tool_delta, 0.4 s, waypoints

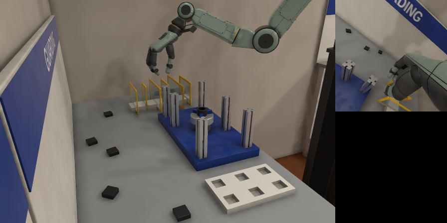R -33 303 1123, 0 100 0, -94 0 -33, 26, tips 20 34 149, 27 79 150, 5 79 150, -16 80 145. Base. Camera 532, -1 41 91, 100 4 0

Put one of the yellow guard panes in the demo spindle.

R395498512500499500500t500500500i500500500m500500500r500501500 B500500500
